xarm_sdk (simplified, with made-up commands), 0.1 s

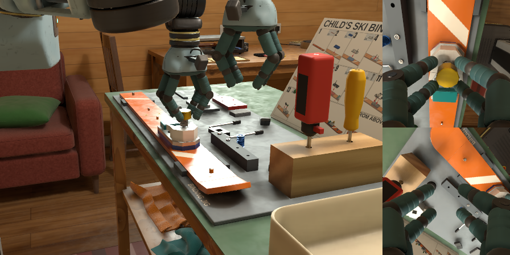R 413 -336 1009, 0 -1 -100, -71 70 0, 29, tips 18 -22 131, 19 22 131, -19 22 131, -19 -22 131. L 356 -176 914, 0 0 -100, -100 -6 0, 20, tips 18 18 131, 19 -18 131, -19 -18 131, -19 18 131. Base. Camera 89 -955 1140, 32 90 -30, 94 -34 0
right.set_servo_cartesian([413.4, -336.4, 1009.0, -179.8, -0.2, -134.8])
right.set_gripper_position(218)
right.move_thumb(18.5, -22.5, 130.7)
right.move_index(18.6, 22.3, 131.2)
right.move_middle(-18.6, 21.7, 131.0)
right.move_ring(-18.6, -21.7, 131.0)
left.set_servo_cartesian([355.9, -176.5, 914.5, 179.8, 0.1, -86.7])
left.set_gripper_position(152)
left.move_thumb(18.5, 18.1, 131.3)
left.move_index(18.6, -18.1, 131.4)
left.move_middle(-18.6, -18.2, 131.1)
left.move_ring(-18.6, 18.4, 131.2)
base.move(0.0, 0.0, 0.0)

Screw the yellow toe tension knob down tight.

right.set_servo_cartesian([413.5, -336.5, 1009.2, -179.8, -0.2, -134.8])
right.set_gripper_position(217)
right.move_thumb(18.4, -22.4, 130.7)
right.move_index(18.6, 22.9, 131.3)
right.move_middle(-18.6, 21.6, 130.9)
right.move_ring(-18.6, -21.5, 130.9)
left.set_servo_cartesian([356.1, -177.4, 914.8, 180.0, 0.1, -45.2])
left.set_gripper_position(155)
left.move_index(18.6, -18.0, 131.4)
left.move_middle(-18.6, -18.0, 131.0)
left.move_ring(-18.6, 19.0, 131.8)
base.move(0.0, 0.1, 0.0)
